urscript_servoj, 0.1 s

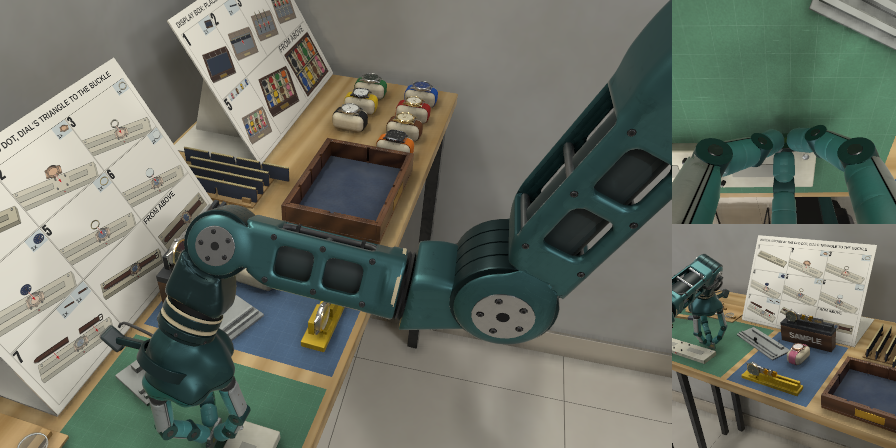R joints -13 16 82 32 -77 126, 472 147 35, -8 -1 -100, -41 -91 4, 7, tips 0 -9 152, 10 6 152, -11 7 153. Torso joints 794. Base. Camera 166 464 665, 33 -71 -63, -91 -43 0
servoj([-0.2198, 0.2746, 1.4240, 0.5603, -1.3470, 2.2073])
rq_move(244)
set_thumb([0.000, -0.009, 0.152])
set_index([0.010, 0.006, 0.152])
set_middle([-0.011, 0.007, 0.153])
set_torso([0.794])
set_base([0.000, 0.000, 0.0000])

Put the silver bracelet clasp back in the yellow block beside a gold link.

servoj([-0.2122, 0.2898, 1.4240, 0.5610, -1.3640, 2.2090])
rq_move(255)
set_thumb([0.000, -0.007, 0.151])
set_index([0.009, 0.006, 0.151])
set_middle([-0.007, 0.004, 0.150])
